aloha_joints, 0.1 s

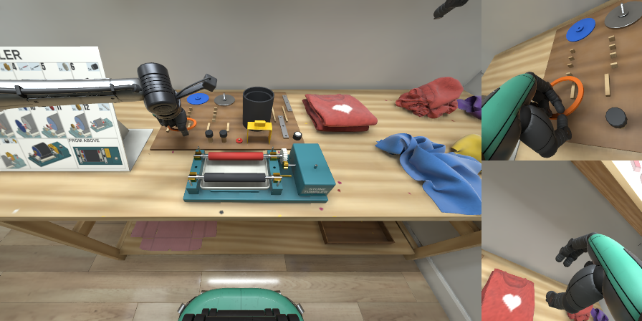R joints 96 67 -37 116 52 -87 43, 572 -322 353, 49 -8 -87, 85 -16 50, 48, tips 15 15 125, 24 78 126, 6 79 126, -10 40 66, -21 39 59. L joints 121 47 -109 111 56 -79 100, 594 176 52, 8 -3 -100, -88 -48 -6, 0, tips 17 -36 106, 19 -53 108, 6 -44 68, -10 -41 60, -22 -41 55. Torso joints 142. Base. Head 0 34. Camera 202 0 373, 65 0 -76, 0 -100 0
[2.116, 0.822, -1.909, 1.942, 0.979, -1.374, 1.740, 0.00, 0.017, -0.036, 0.106, 0.019, -0.053, 0.108, 0.006, -0.044, 0.068, -0.010, -0.041, 0.060, -0.022, -0.041, 0.055, 1.668, 1.166, -0.646, 2.017, 0.916, -1.522, 0.756, 0.50, 0.015, 0.015, 0.125, 0.024, 0.078, 0.126, 0.006, 0.079, 0.126, -0.010, 0.040, 0.066, -0.021, 0.039, 0.059, 0.142, 0.000, 0.000, 0.000, 0.001, 0.600]

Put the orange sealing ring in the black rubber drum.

[2.162, 0.900, -1.877, 2.002, 1.050, -1.319, 1.584, 0.00, 0.018, -0.039, 0.105, 0.019, -0.051, 0.107, 0.006, -0.044, 0.068, -0.010, -0.042, 0.059, -0.022, -0.041, 0.055, 1.669, 1.166, -0.646, 2.018, 0.916, -1.523, 0.756, 0.50, 0.015, 0.015, 0.125, 0.024, 0.078, 0.126, 0.006, 0.079, 0.126, -0.010, 0.040, 0.066, -0.021, 0.039, 0.059, 0.142, 0.000, 0.000, 0.000, 0.001, 0.600]
